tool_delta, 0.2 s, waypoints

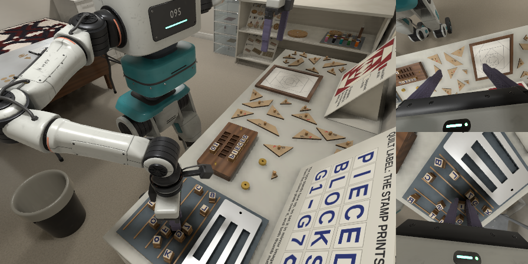R -80 576 283, 0 100 0, 0 0 -100, 23. L 286 350 904, 0 100 0, 63 0 77, 128. Base. Camera 1387, -3 67 74, 100 4 0

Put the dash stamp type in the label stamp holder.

R500500500500500500489
